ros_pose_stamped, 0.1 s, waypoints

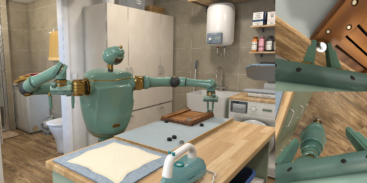R 268 -420 212, 0 0 -100, -50 -87 0, 110. L 401 721 61, 0 0 -100, -77 -64 0, 22. Base. Camera 1646 -877 497, -81 58 -14, 58 81 0
right_pose: {position: {x: 0.2675, y: -0.4199, z: 0.2122}, orientation: {x: 0.966, y: -0.259, z: 0.000, w: 0.001}}
right_gripper: {position: 0.1100}
left_pose: {position: {x: 0.4009, y: 0.7207, z: 0.0615}, orientation: {x: 0.907, y: -0.422, z: 0.000, w: 0.000}}
left_gripper: {position: 0.0222}
base: {forward: 0.0000, left: 0.0000, turn_left: 0.000}

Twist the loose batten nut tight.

right_pose: {position: {x: 0.2674, y: -0.4205, z: 0.2119}, orientation: {x: 0.967, y: -0.253, z: 0.001, w: 0.004}}
left_pose: {position: {x: 0.4006, y: 0.7206, z: 0.0617}, orientation: {x: 0.764, y: -0.646, z: 0.000, w: 0.000}}
left_gripper: {position: 0.0002}
base: {forward: 0.0000, left: -0.0001, turn_left: 0.001}
